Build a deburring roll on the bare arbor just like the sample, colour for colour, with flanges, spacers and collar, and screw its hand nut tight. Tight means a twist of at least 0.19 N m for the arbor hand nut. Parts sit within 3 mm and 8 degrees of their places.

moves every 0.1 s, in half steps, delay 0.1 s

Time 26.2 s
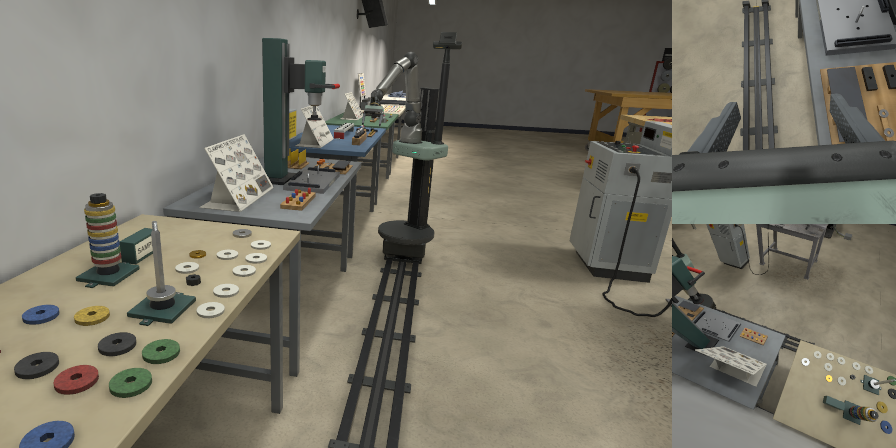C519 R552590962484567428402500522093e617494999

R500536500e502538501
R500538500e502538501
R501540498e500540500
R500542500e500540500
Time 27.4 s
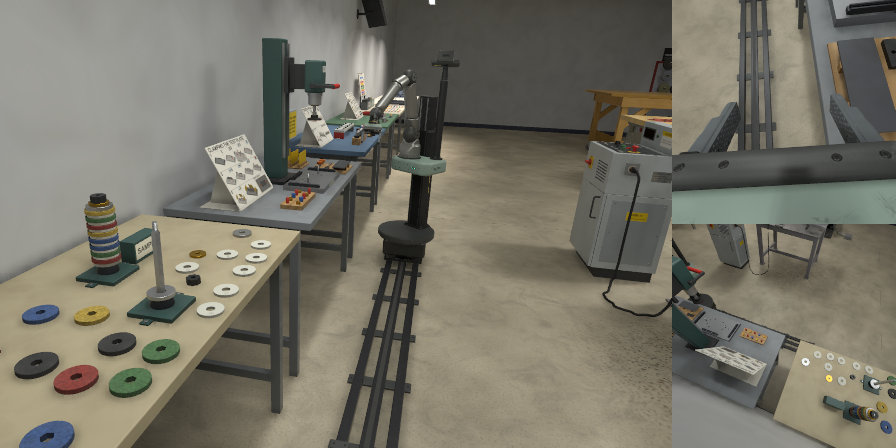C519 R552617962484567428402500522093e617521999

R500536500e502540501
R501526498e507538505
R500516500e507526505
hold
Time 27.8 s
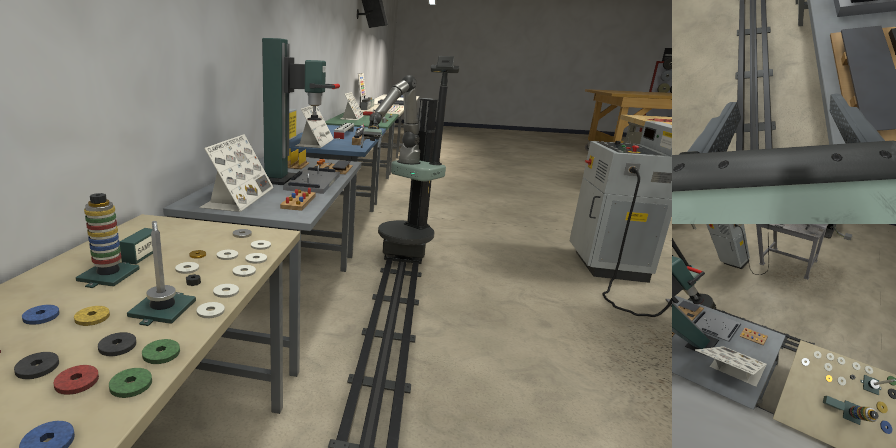C519 R552624962484567428402500522093e617530999

hold
R482508514493500502504
R459514527486500503500
R435514539481500504500
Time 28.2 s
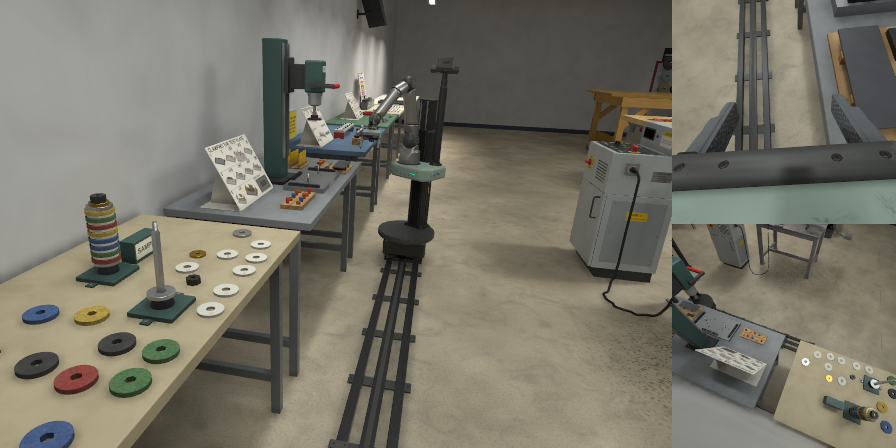C519 R550625964483564425402500522097e617531999

R420510546477498504500
R410508551474498505500
R410508549474498507500
R414516544474500507500
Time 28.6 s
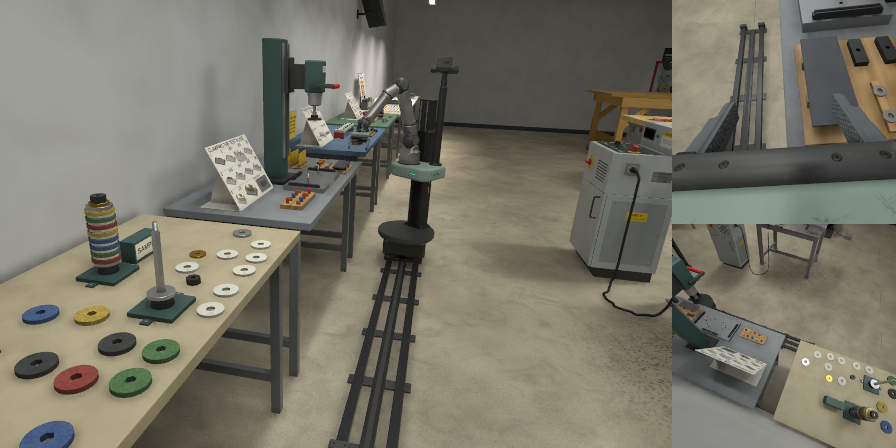C519 R532627974482550415402500520097e605534999

R418530539474500505500
R445540526477500504500
R471544514484500502500
R492528505493500502500
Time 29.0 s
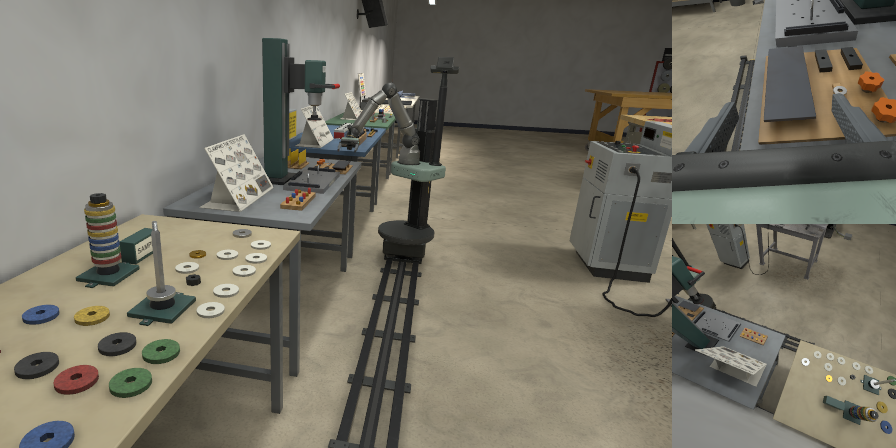C519 R517634981481533408402500520097e585543999

R497510501
hold
hold
hold
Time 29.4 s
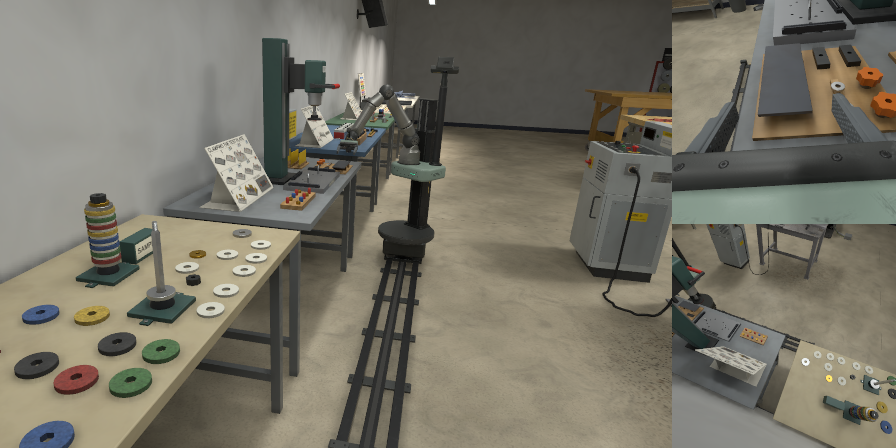C519 R516637982481531407402500520097e581546999

hold
R501500498
hold
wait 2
R498512484
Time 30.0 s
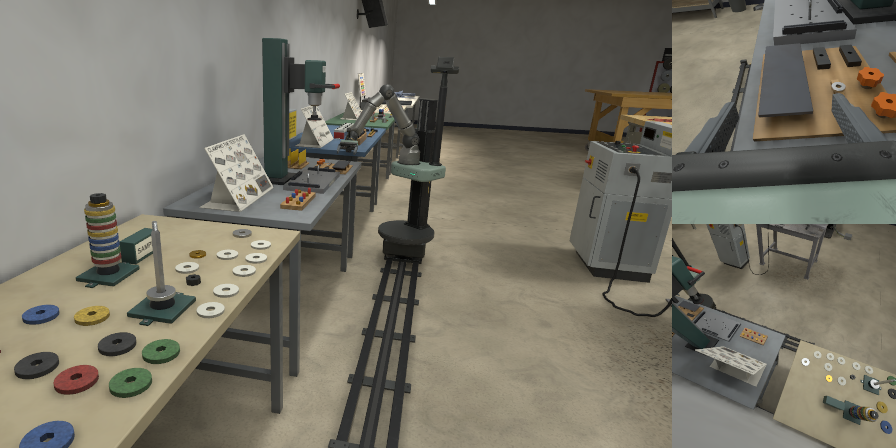C519 R516637981481531407402500520097e581545999

R494526466
R491542451
R489550451
R491544462498502499500
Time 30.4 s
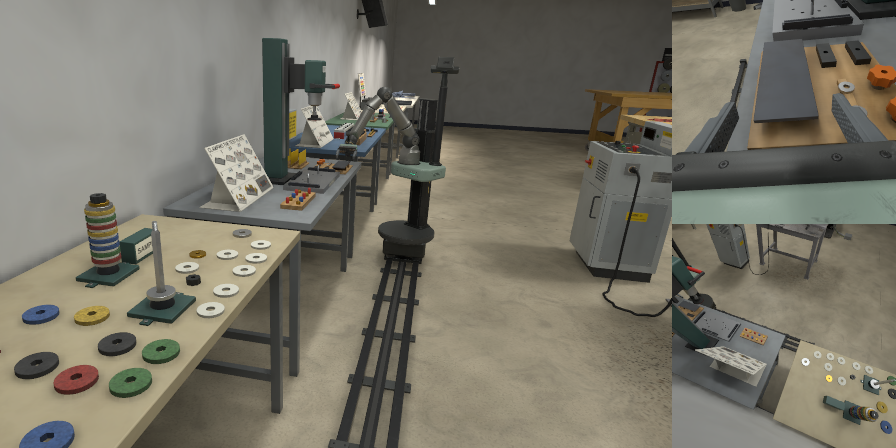C519 R515643973481531407402500520097e577549999

R497530480
R499514491
hold
hold
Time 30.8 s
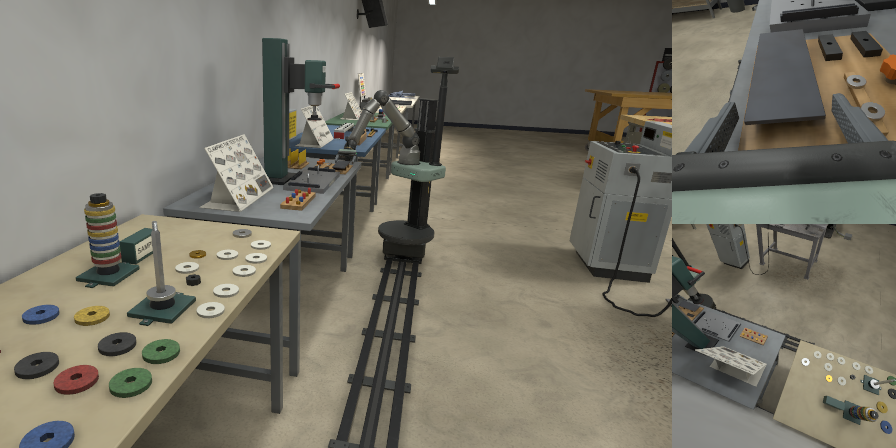C519 R514649969480531407402500521097e572554999

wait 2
R500500500500500500460
R500502500500500500460
R500502500500500500460
R500500500502500501490
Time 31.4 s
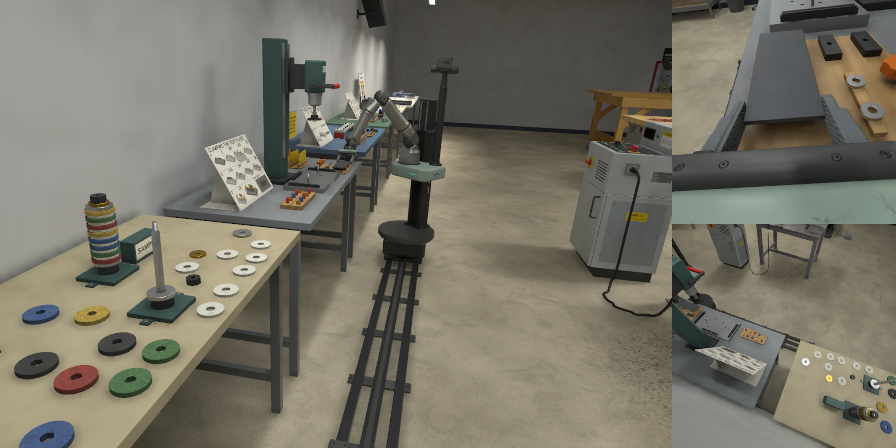C519 R514649969480531407402500521076e572554999

R500500500500500500490
R500500500500500500490
R500498500
R500496500
R500490500
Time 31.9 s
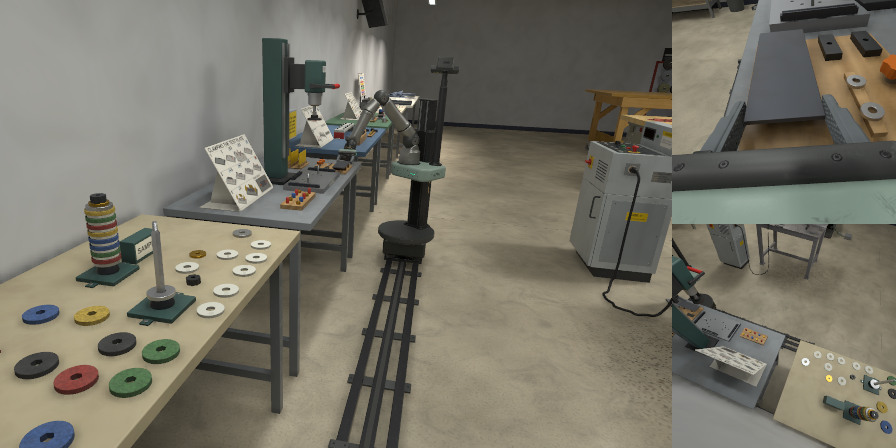C519 R514649969480531407402500521076e572554999

R500482500
R500476500
R500476500
R499474502
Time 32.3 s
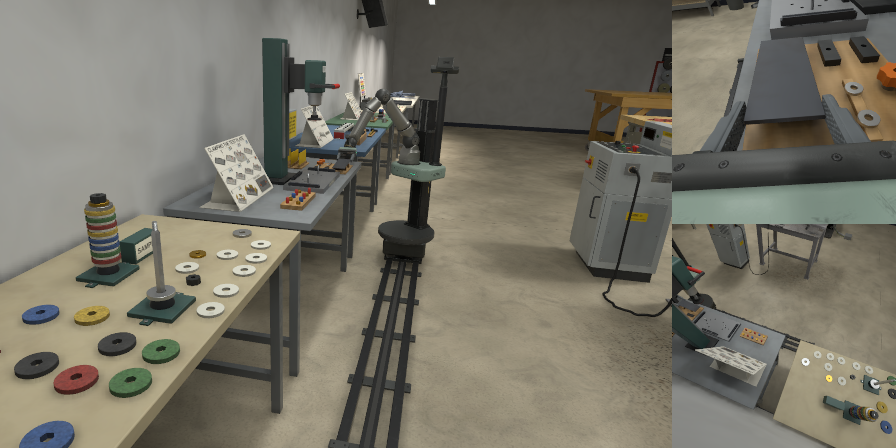C519 R514646969480532407402500521076e574552999

R499472502
R499474502499498508500
R500474500502492522500
R499474502505488532500
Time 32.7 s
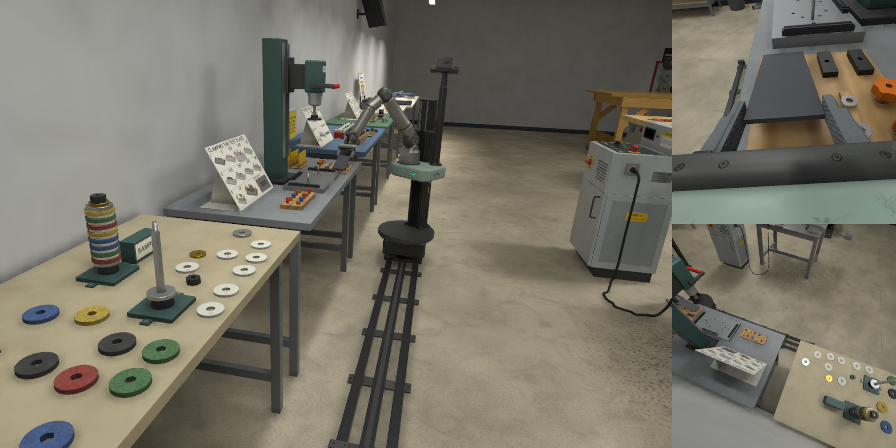C519 R514640969480532407402496519076e577550999

R499478502505488536500
R500482500505490536500
R499484502503490536500
R497484501503490536500
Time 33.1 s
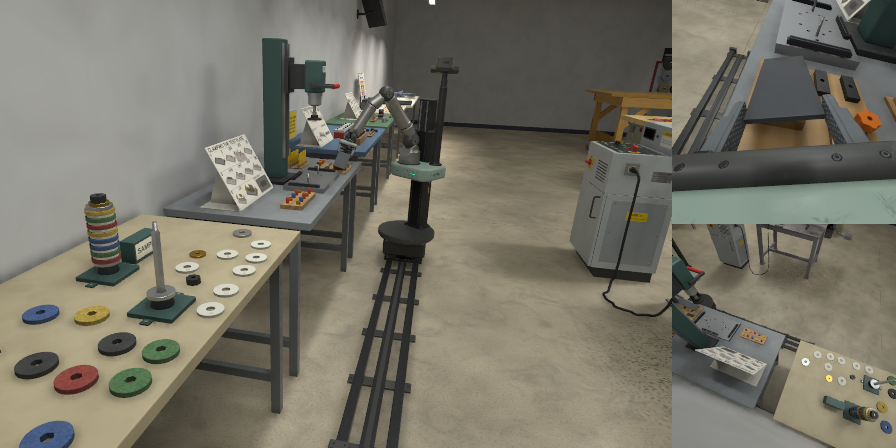C519 R514636969481531407405469509076e580547999

R499484502504488534500
R502484501506488534500
R500486500505490536500
R500488500503490536500
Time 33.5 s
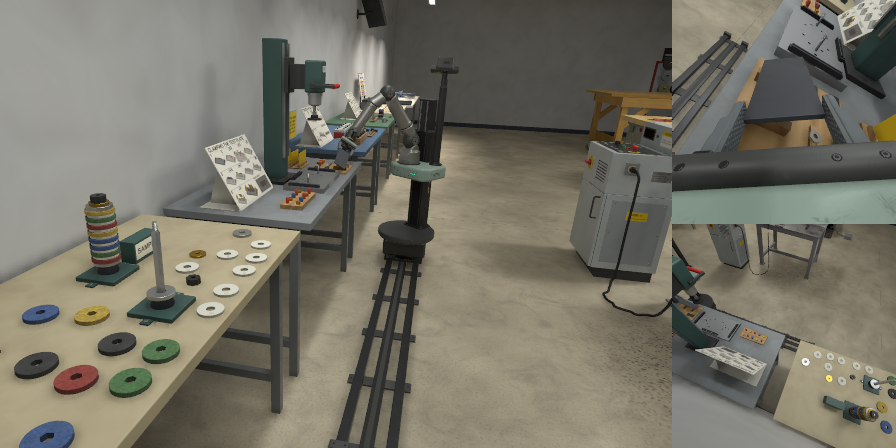C519 R514633969481531407417445498076e582546999

R499488502504490534500
R501486503506490534500
R502488501506490534500
R503490499504490534500
